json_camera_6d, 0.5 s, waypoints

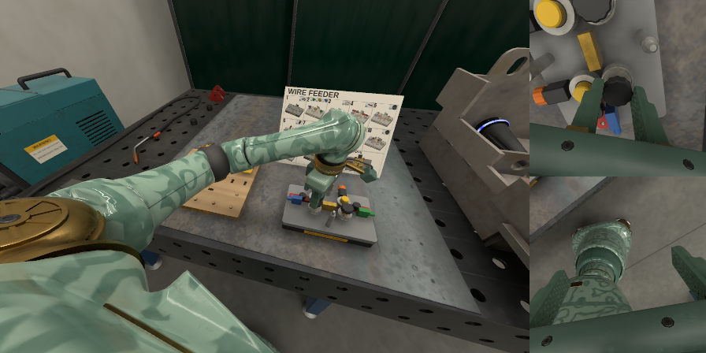R 307 106 125, 0 72 70, 82 40 -41, 110. L 147 65 493, 1 72 69, -65 53 -54, 30. Base. Head 35 44. Camera 497, 0 -72 -70
{"right": {"position": [0.307, 0.106, 0.125], "rotation": [0.574, -0.569, 0.589, 0.819, 0.399, -0.412], "gripper": 0.110}, "left": {"position": [0.147, 0.065, 0.493], "rotation": [0.756, 0.450, -0.476, -0.655, 0.526, -0.543], "gripper": 0.030}, "base": [0.000, 0.000, 0.000], "head": [0.611, 0.769]}

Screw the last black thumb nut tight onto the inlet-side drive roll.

{"right": {"position": [0.306, 0.107, 0.126], "rotation": [0.574, -0.568, 0.589, 0.819, 0.399, -0.413], "gripper": 0.110}, "left": {"position": [0.146, 0.065, 0.494], "rotation": [0.760, 0.449, -0.470, -0.650, 0.528, -0.546], "gripper": 0.044}, "base": [0.000, 0.000, -0.001], "head": [0.607, 0.769]}
